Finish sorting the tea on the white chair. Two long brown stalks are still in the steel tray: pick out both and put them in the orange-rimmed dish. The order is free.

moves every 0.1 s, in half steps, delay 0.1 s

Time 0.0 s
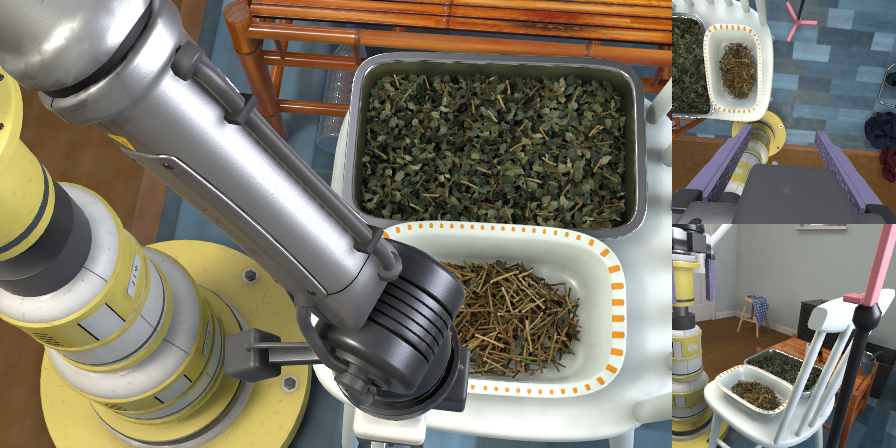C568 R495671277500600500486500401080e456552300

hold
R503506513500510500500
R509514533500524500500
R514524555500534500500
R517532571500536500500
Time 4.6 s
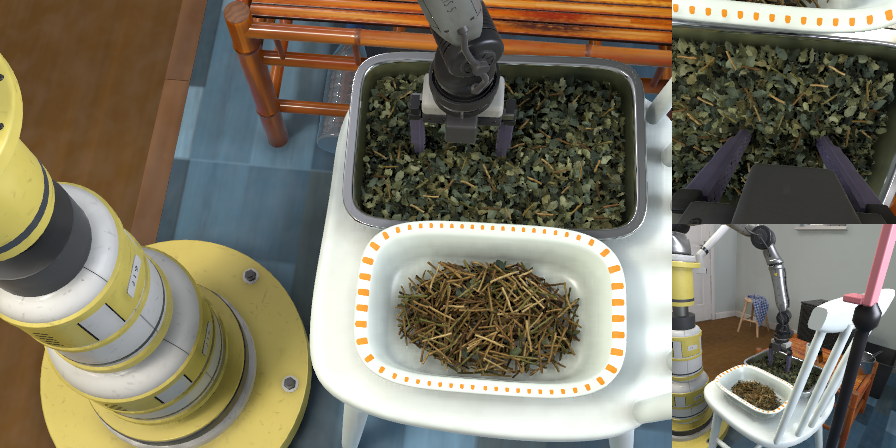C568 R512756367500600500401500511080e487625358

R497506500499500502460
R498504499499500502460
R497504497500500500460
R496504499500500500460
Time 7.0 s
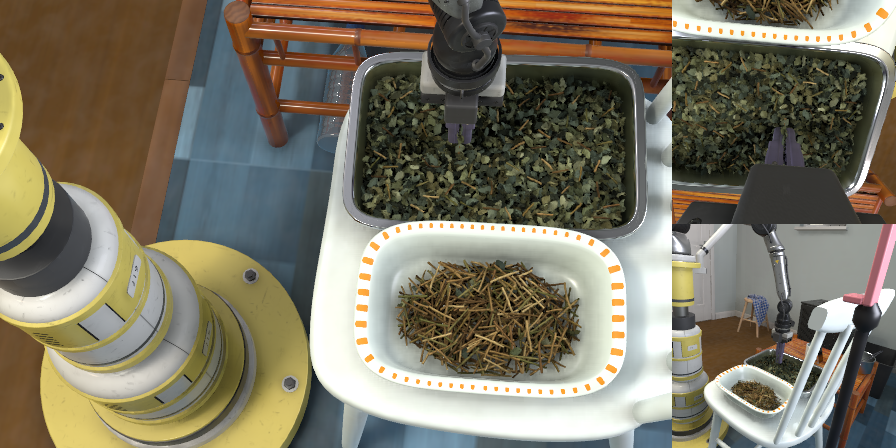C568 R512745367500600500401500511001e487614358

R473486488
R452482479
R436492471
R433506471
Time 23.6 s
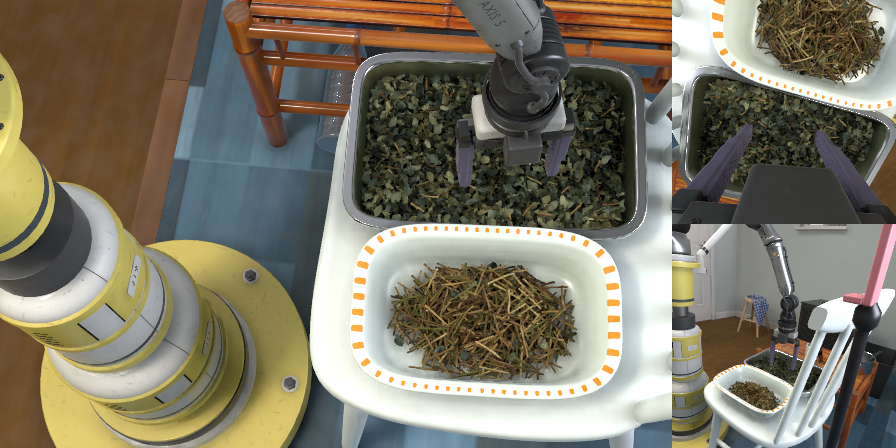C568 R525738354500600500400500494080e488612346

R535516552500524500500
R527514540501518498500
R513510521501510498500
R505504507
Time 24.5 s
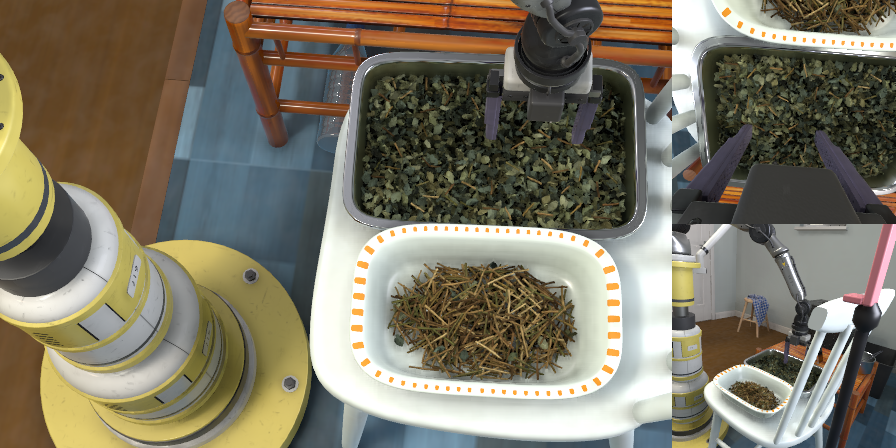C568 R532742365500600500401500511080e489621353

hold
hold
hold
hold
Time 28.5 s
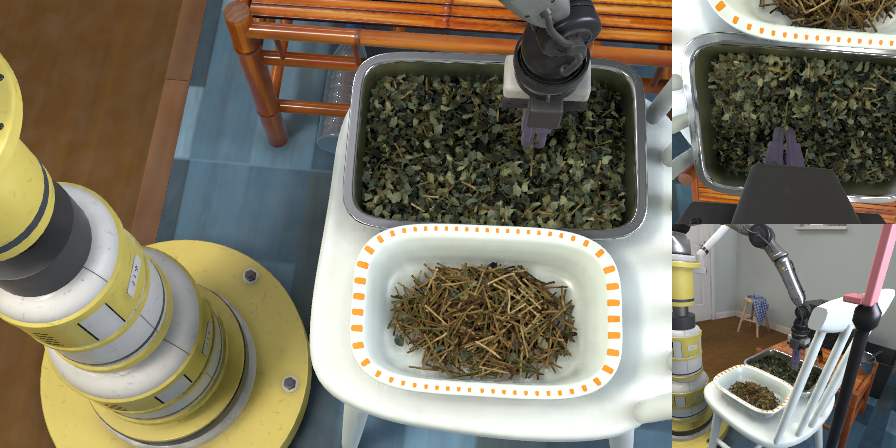C568 R532745364500600500401500511001e489625353

R457482486
R441486480
R431496477
R428504474
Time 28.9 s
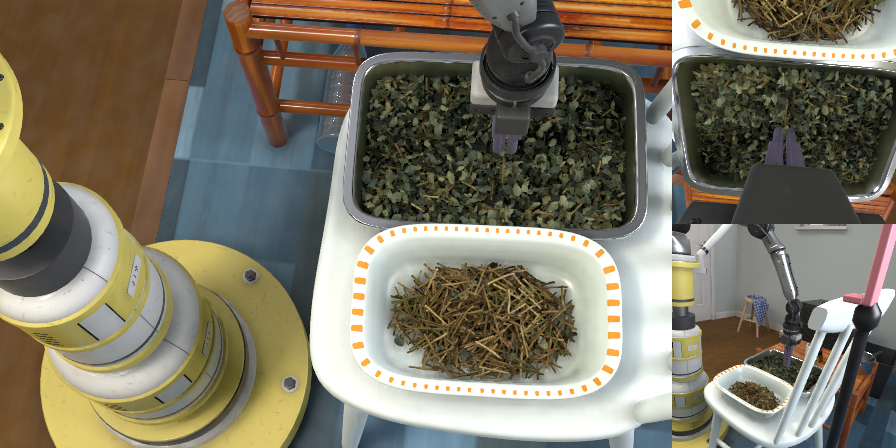C568 R521743361500600500401500511001e488617352

R431508477
R443516481
R457522486
R472522490
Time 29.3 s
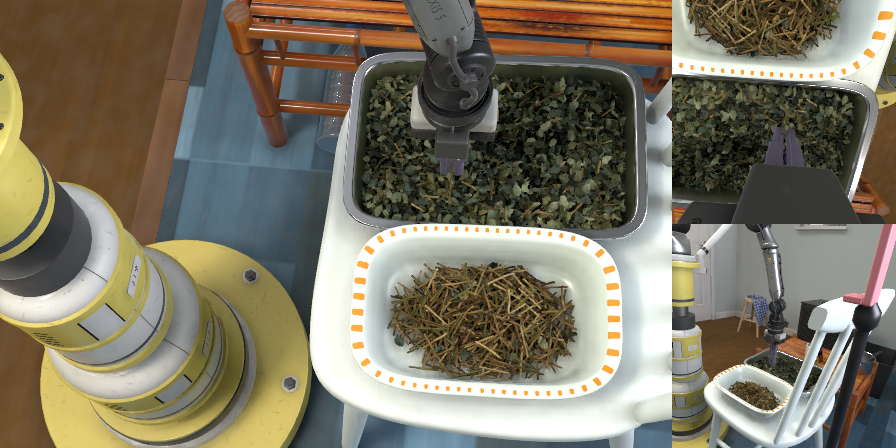C568 R508745356500600500401500511001e485613351

R487520494500500500527
R494512498
hold
hold
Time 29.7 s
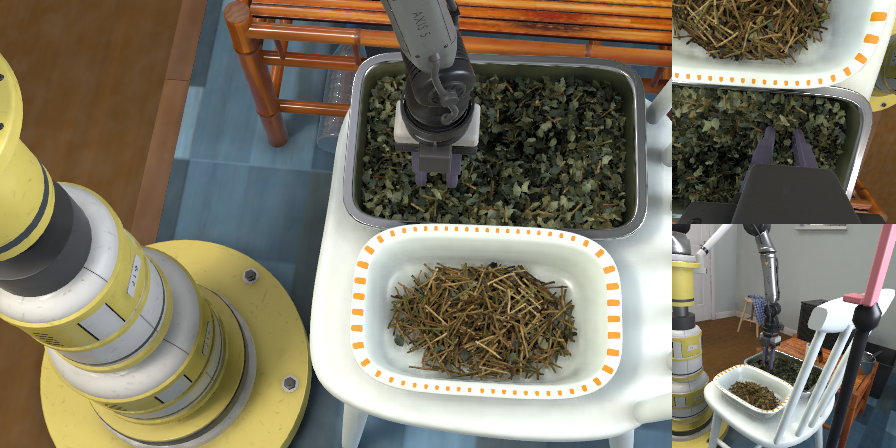C568 R505748355500600500401500511028e485616350

hold
R502490501
R500482500
R500488500
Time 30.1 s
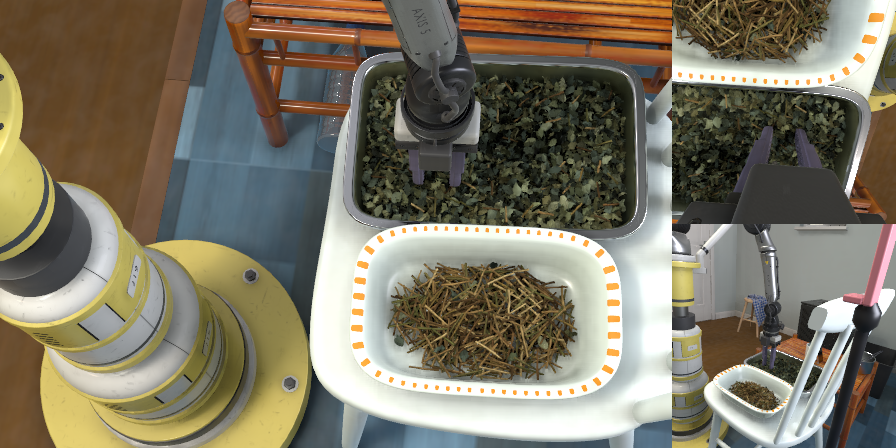C568 R505747355500600500401500511028e485615350

hold
hold
hold
R500498500
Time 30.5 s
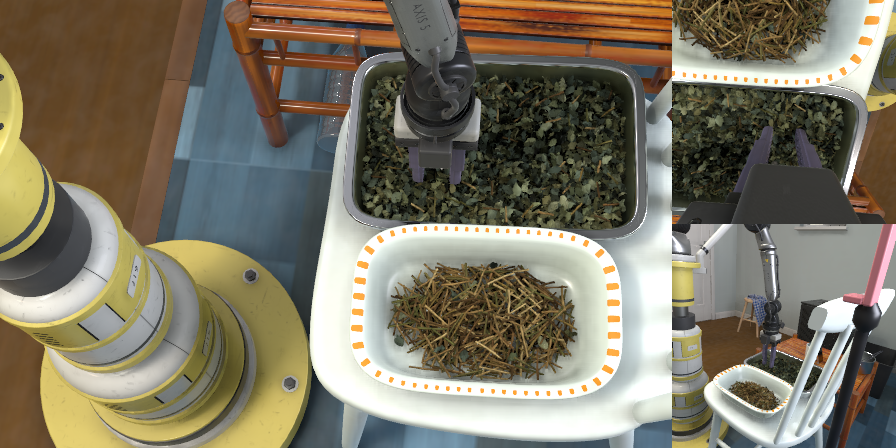C568 R505746355500600500401500511028e485613350

hold
R500500500
hold
R500500500500500500483
R499502489500498500500
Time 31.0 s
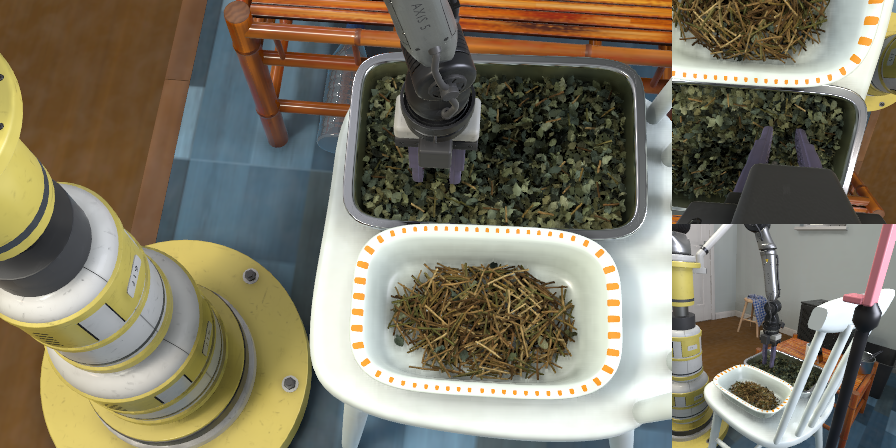C568 R505746355500600500401500511028e485613350

R497504472
R495506468500498500500
R496508473500496500500
R497514485
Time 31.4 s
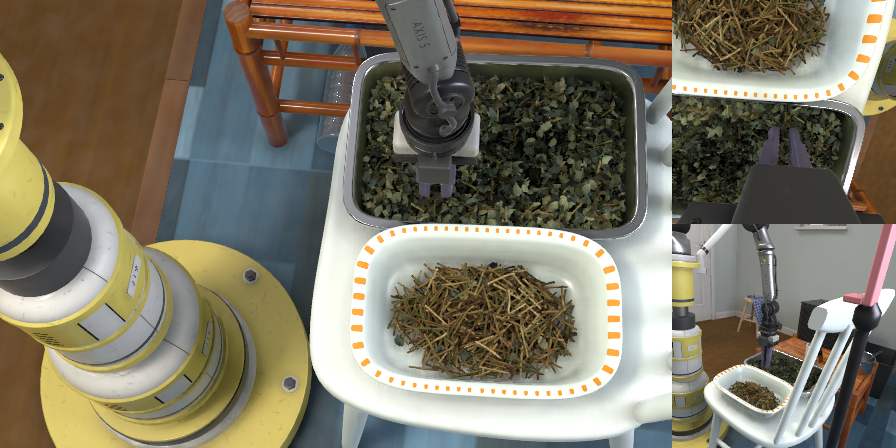C568 R504747351500600500400500509011e485614347

R499520494
R498518499
R500510500
R502504501
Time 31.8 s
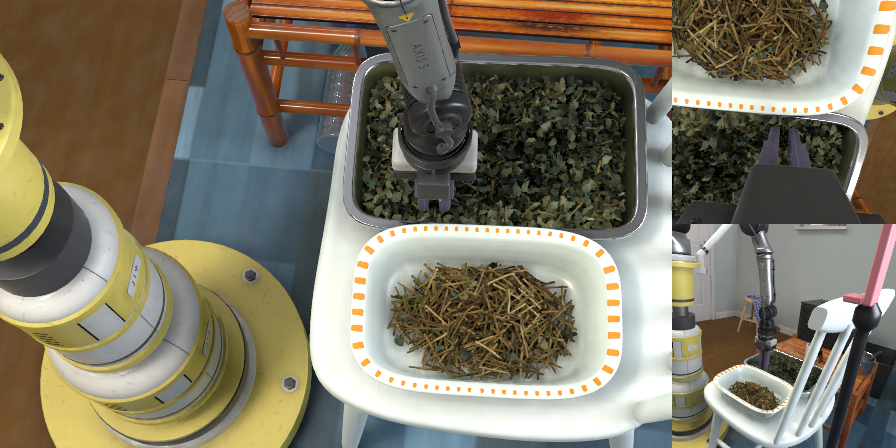C568 R504750349500600500400500508011e486617345

R500502500
hold
R500502500500500500489
hold
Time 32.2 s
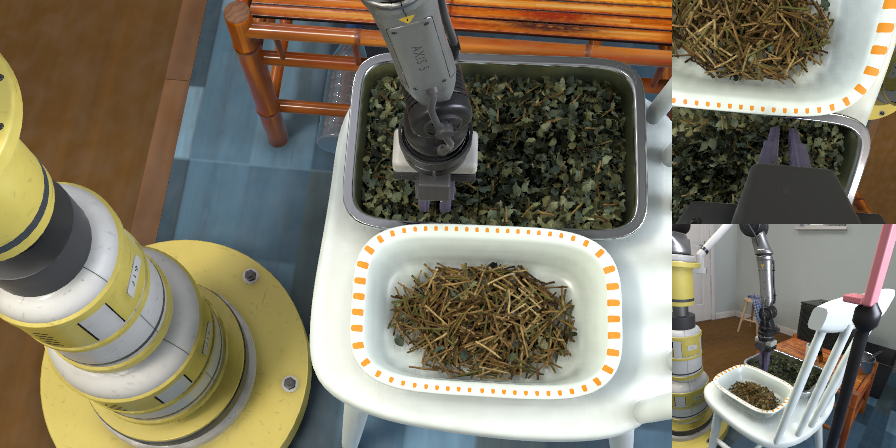C568 R504751349500600500400500508011e486617345

R500500500
hold
R500496500
R500486500
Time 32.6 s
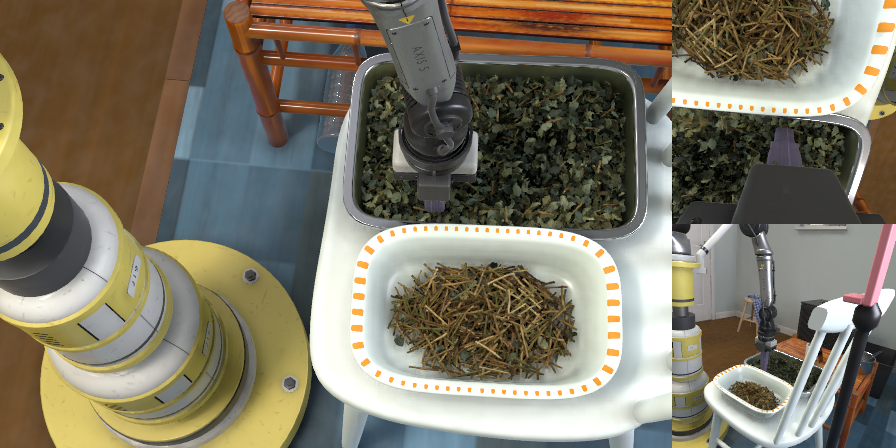C568 R504751349500600500400500508000e486618345

R498470499
R501454496
R502452494
R501472496
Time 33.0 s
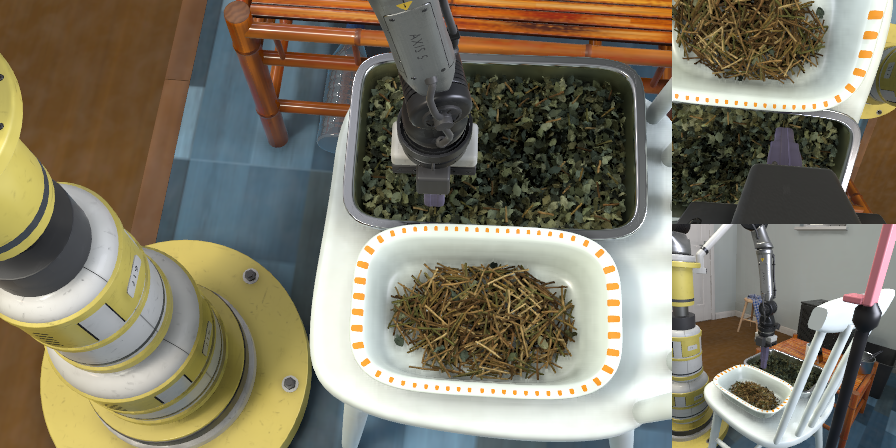C568 R504744348500600500400500508000e485611345

hold
R500500500
hold
hold
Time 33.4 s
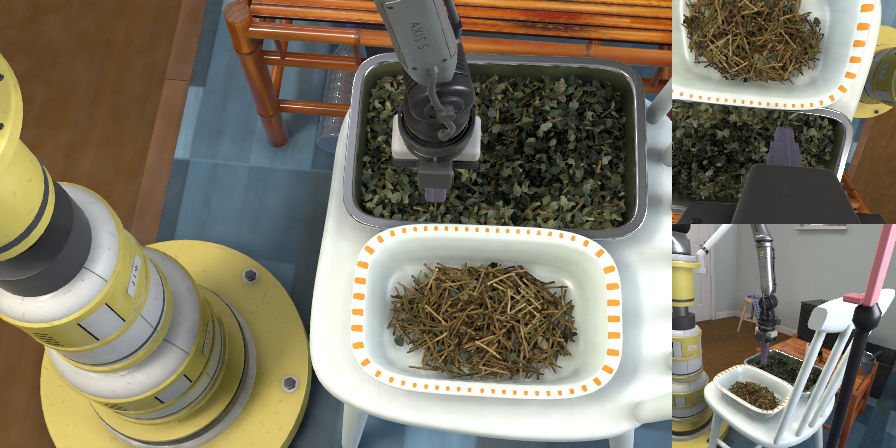C568 R504741348500600500400500508000e485608344

hold
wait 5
R499518502500504500514
R500536503500508500511
R500538503500508500500
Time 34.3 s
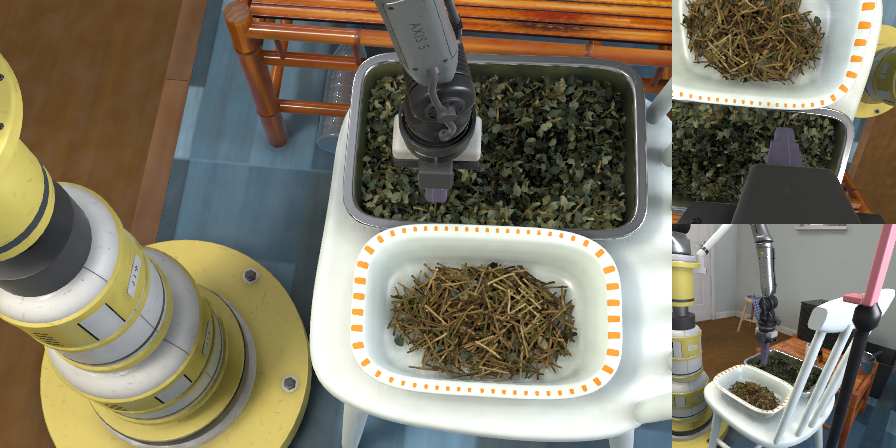C568 R504742348500600500400500509005e485609344

R502532501500506500500
R500528500
R500524500
R502516501
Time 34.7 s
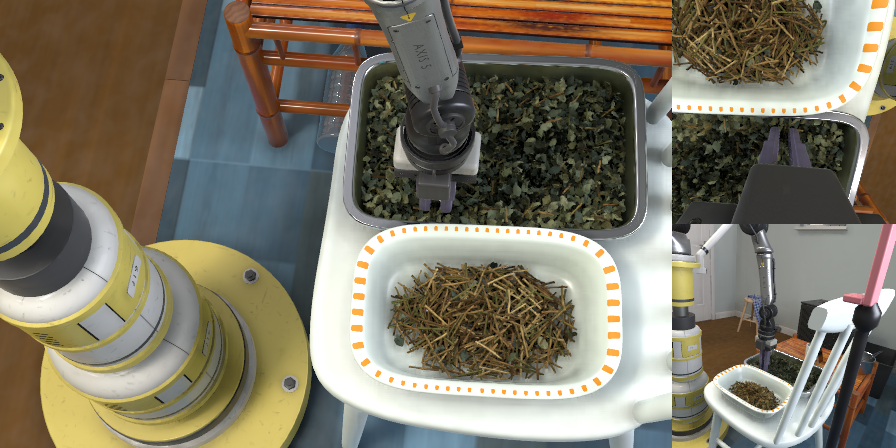C568 R504750348500600500401500514011e486617345

R500508500
hold
R500502500
R500502500500500500489
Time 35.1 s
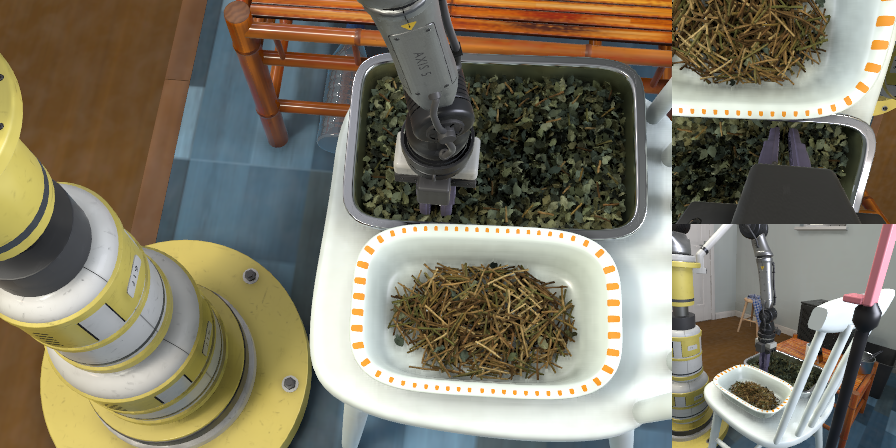C568 R504752348500600500401500514011e486619345

hold
hold
hold
R500498500
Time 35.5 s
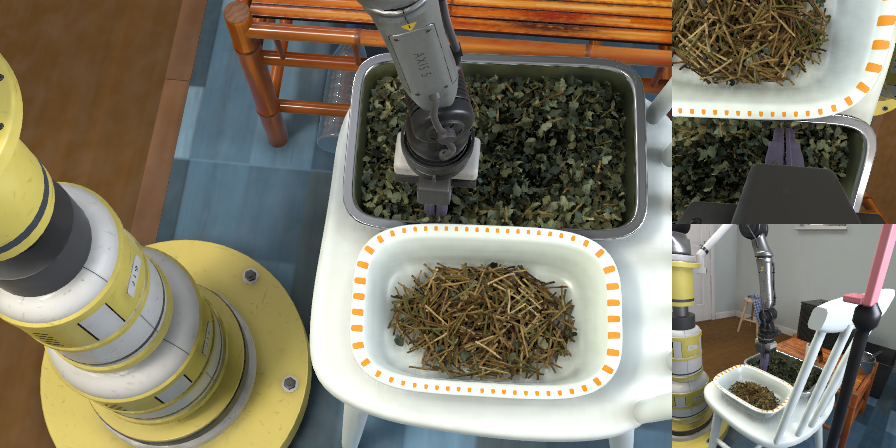C568 R504752348500600500401500514001e486619345

R500488500
R500472500
R501450496
R501440493
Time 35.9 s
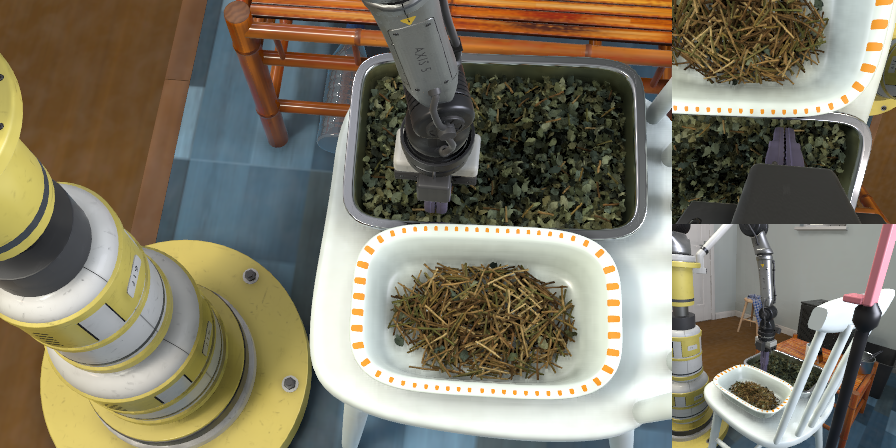C568 R505749348500600500401500514001e486616345

R501460496
hold
R498500499
hold
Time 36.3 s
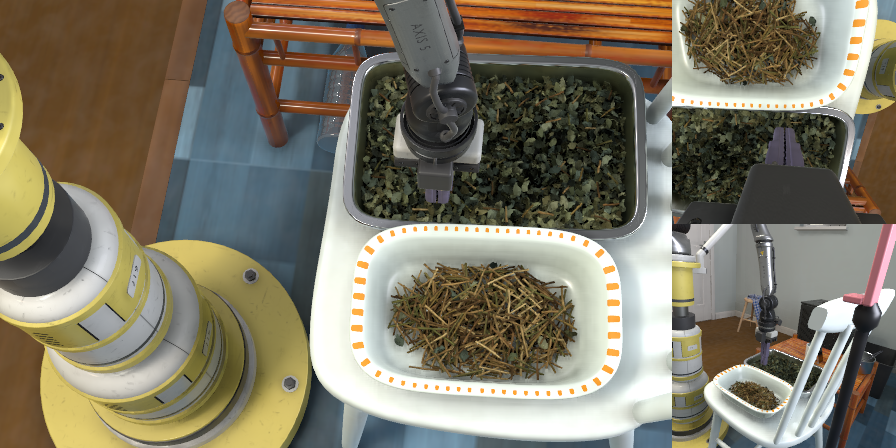C568 R505741347500600500401500514001e485608344

R500500500
hold
hold
hold
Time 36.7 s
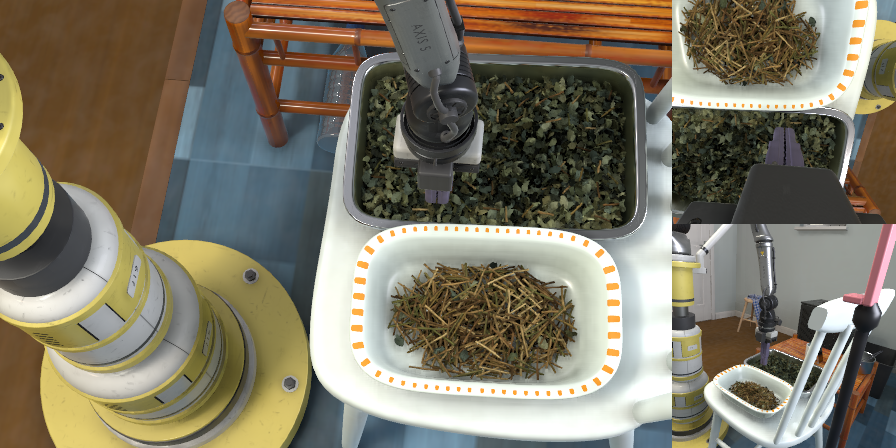C568 R505741347500600500401500514001e485608344

hold
hold
R496490483500486500500
R492482465500472500500
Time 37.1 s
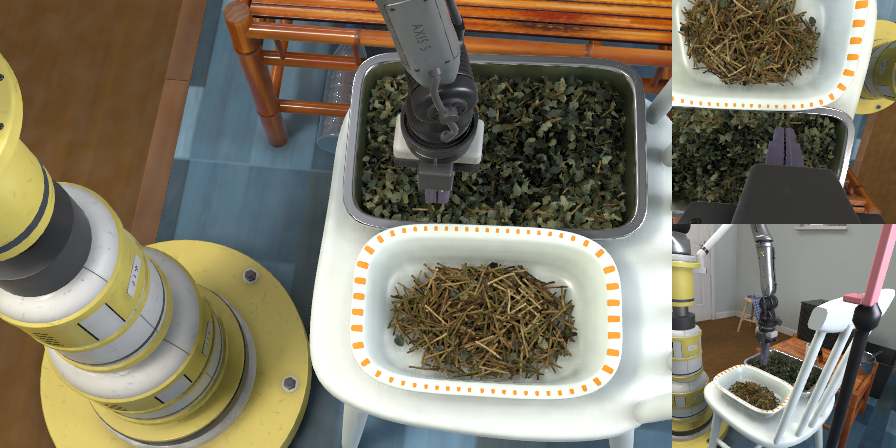C568 R505741347500600500401500514001e485608344

R491478448500468500500
R488478436500468500500
R486484429500468500500
R486492426500468500500
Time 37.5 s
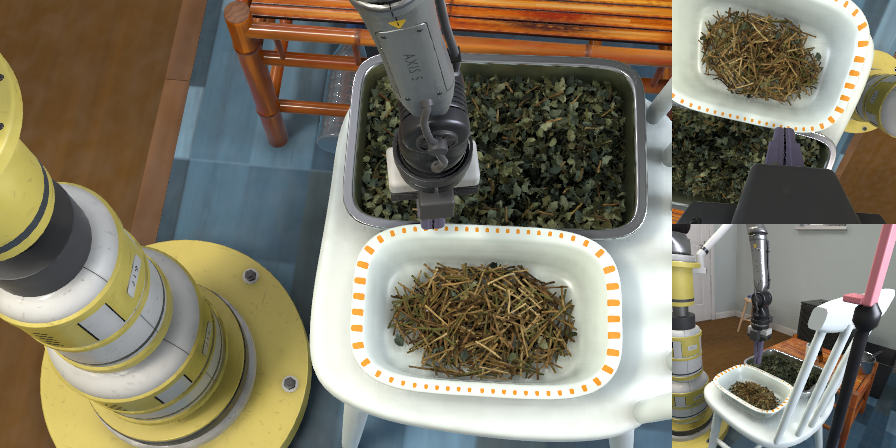C568 R503736336500600500400500491001e485603335

R490498424500468500500
R487502425500468500500
R487506430498466499500
R490510440497466500500
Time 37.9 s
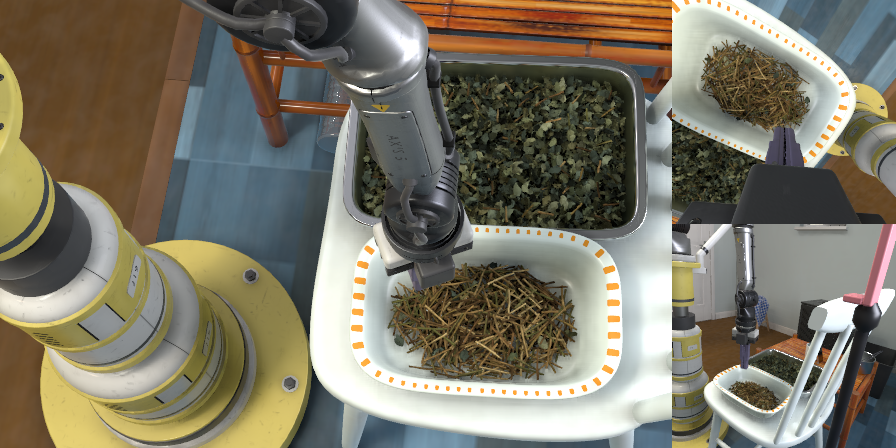C568 R500736320500600501406500467001e484602321

R491516454499468502500
R493520468500470500500
R496514483500482500500
R499504494
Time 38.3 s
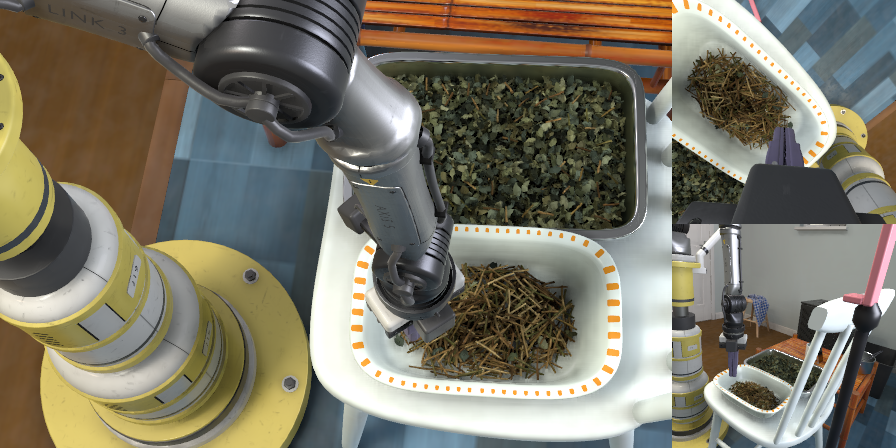C568 R498739309500600500417500445001e483605312

hold
hold
hold
hold
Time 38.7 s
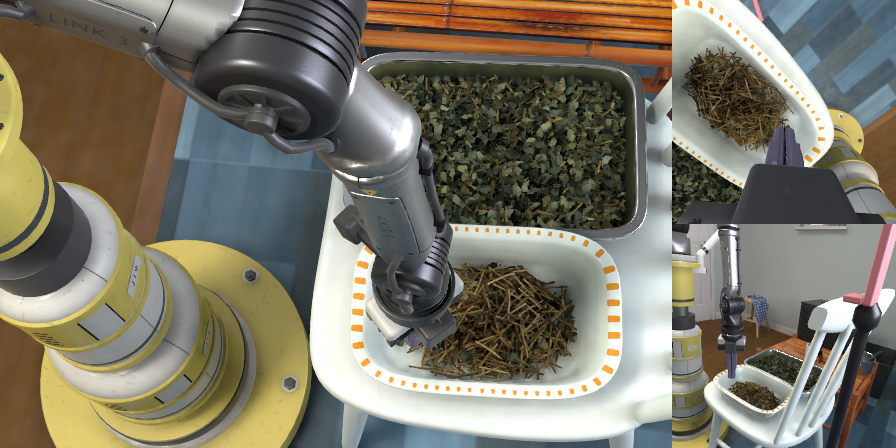C568 R498739309500600500418500443001e483605312

hold
hold
hold
hold
R497520500500496500500
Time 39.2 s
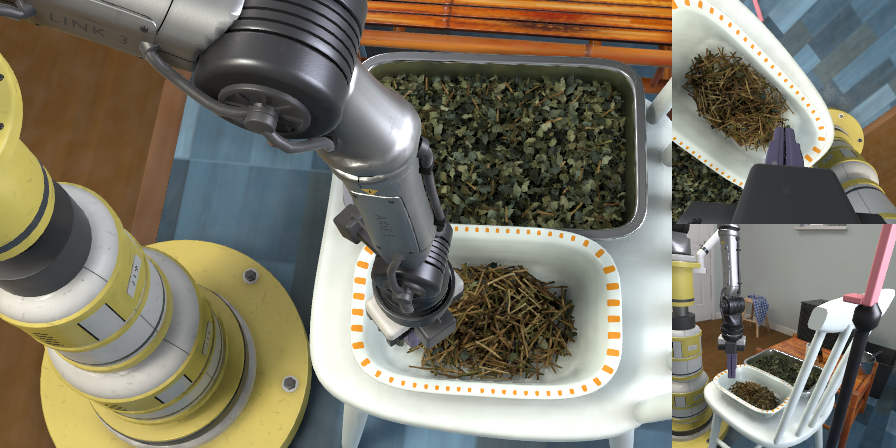C568 R498739309500600500418500443001e483605312

R496540499500494500500
R496548499500494500500
R497546500500494500500
R496540499
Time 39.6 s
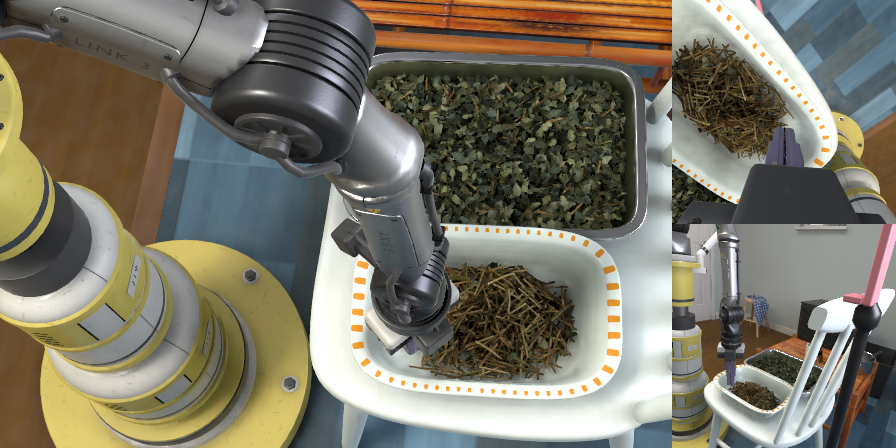C568 R497748309500600500420500440001e483612312

R495532496498498499500
R497524497
R499518502
R502510501
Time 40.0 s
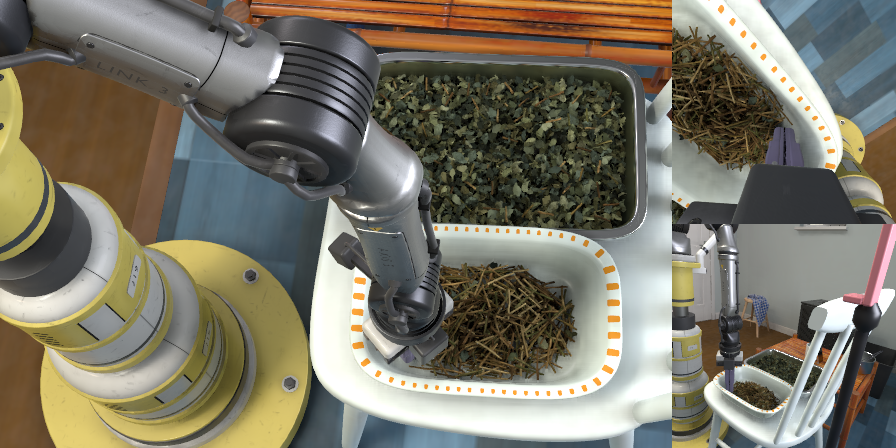C568 R496754308500600500421500439001e484619311

hold
hold
hold
R500500500500500500514
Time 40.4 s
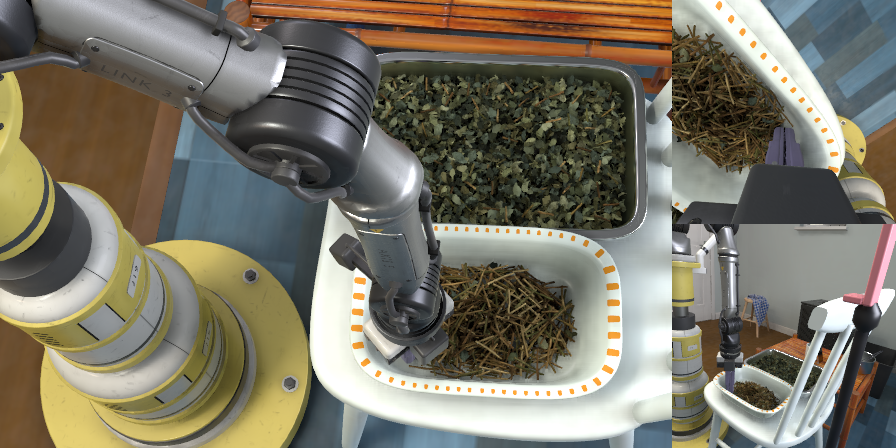C568 R496755308500600500421500439001e484621311

R500500500500500500507
hold
R500492500
R500478500500500500518
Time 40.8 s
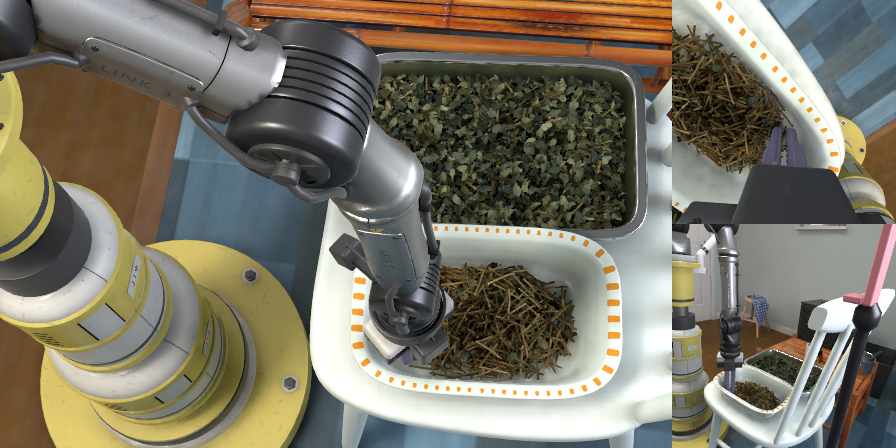C568 R496755308500600500421500439005e484621311

R502464501
R504454501500500500540
R509450505502500501527
R513448506502500501540
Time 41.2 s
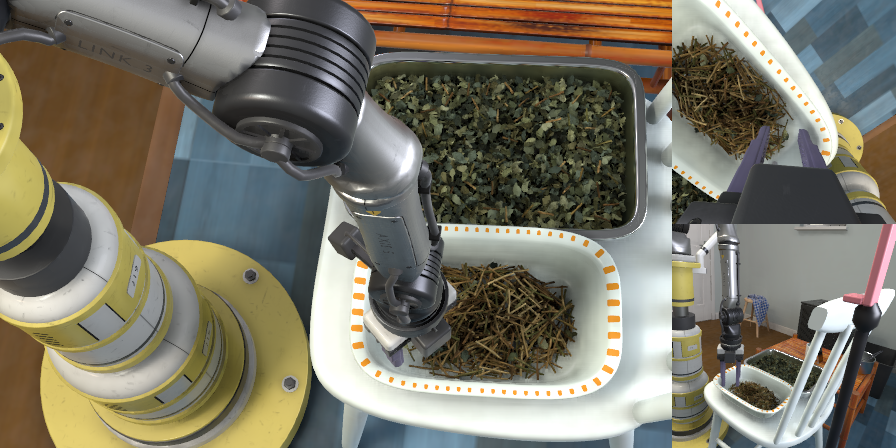C568 R497746308500600500421500439043e483613312

R518438507500500500532
R519424508
R519424508
R515434507
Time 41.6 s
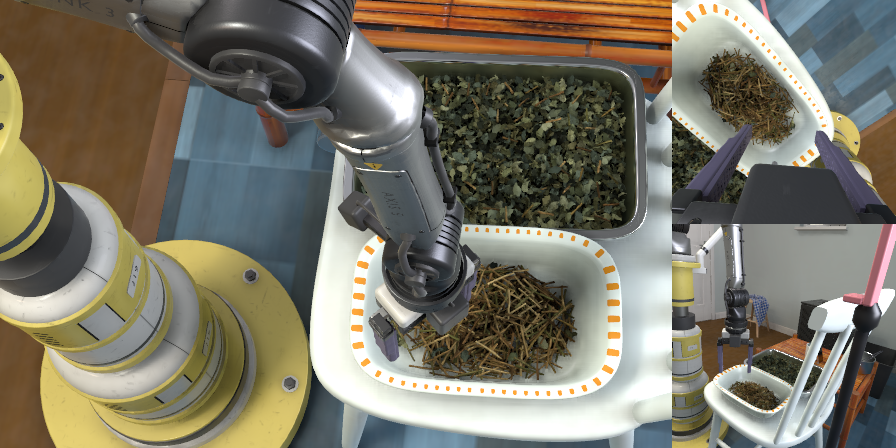C568 R501731310501600500421500439080e482600314

R509456505
hold
R500498500
hold
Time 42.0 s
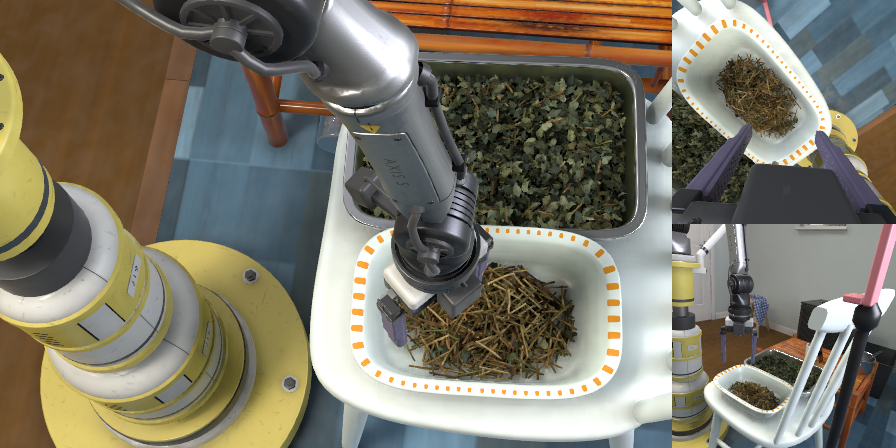C568 R503724311500600500421500439080e481591315

hold
hold
hold
hold
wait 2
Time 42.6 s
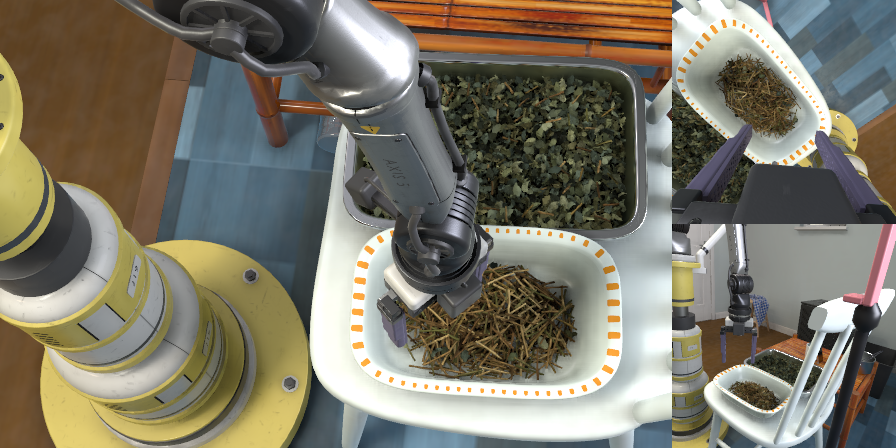C568 R503724311500600500421500439080e481592315

hold
hold
hold
hold
hold
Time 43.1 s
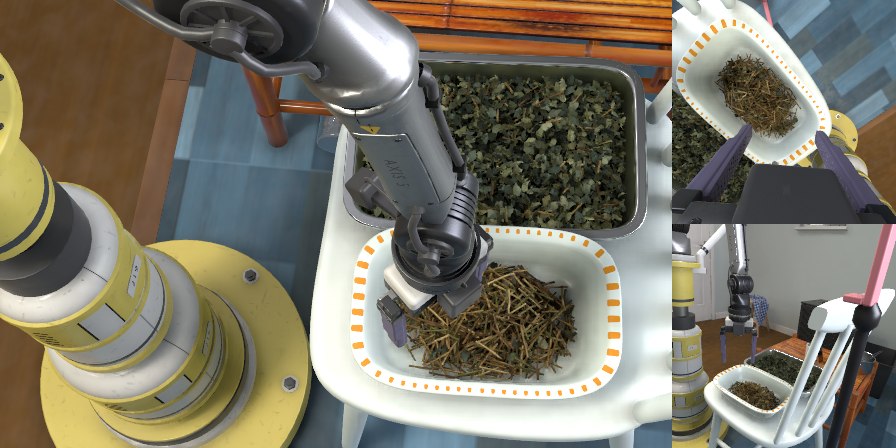C568 R503724311500600500421500439080e481592315

hold
hold
hold
hold
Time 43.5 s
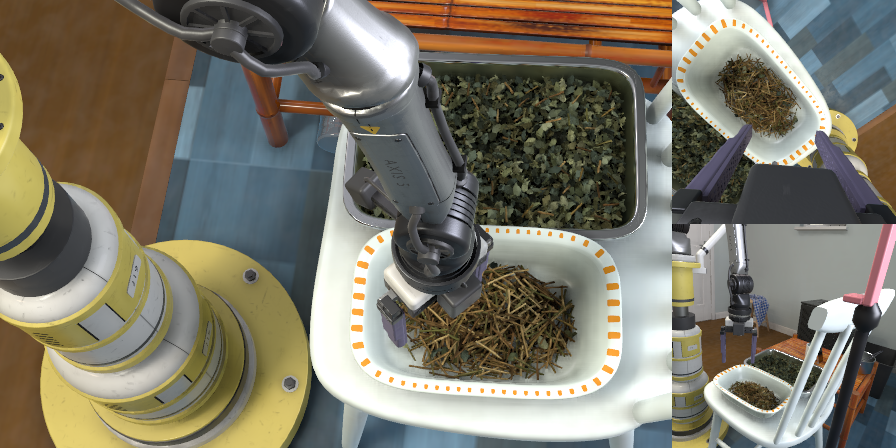C568 R503724311500600500421500439080e481592315

hold
hold
hold
hold
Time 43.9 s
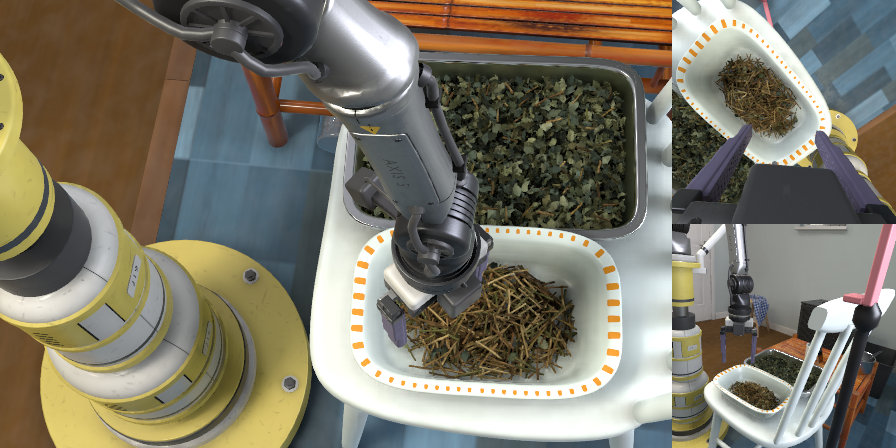C568 R503724311500600500421500439080e481592315

hold
hold
hold
hold
hold
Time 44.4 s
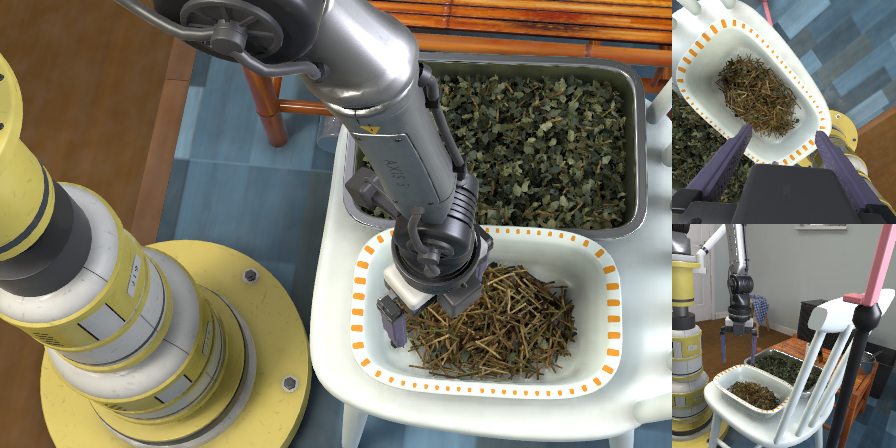C568 R503724311500600500421500439080e481592315

hold
hold
hold
hold
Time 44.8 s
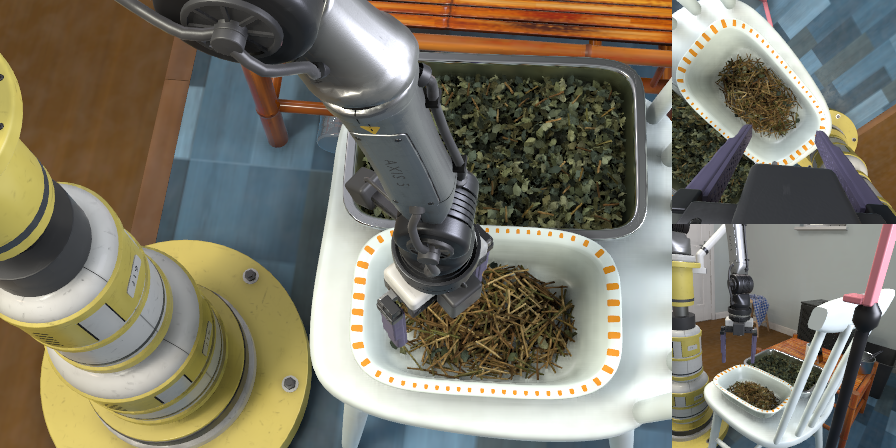C568 R503724311500600500421500439080e481592315

hold
hold
hold
hold
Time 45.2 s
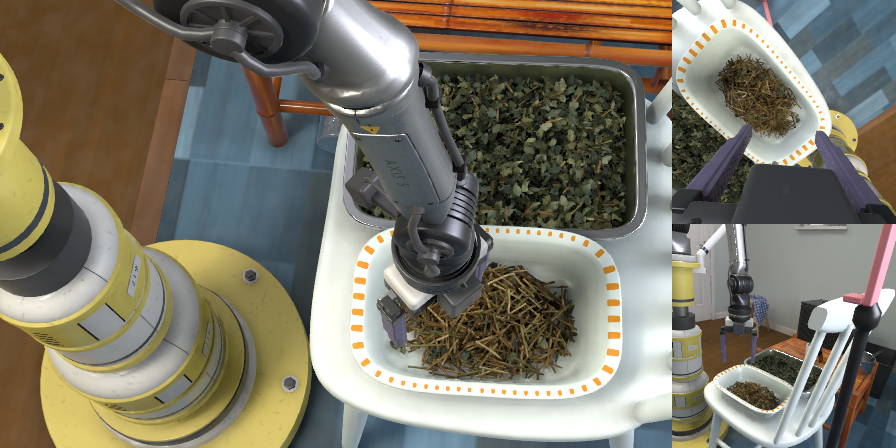C568 R503724311500600500421500439080e481592315

hold
hold
hold
hold
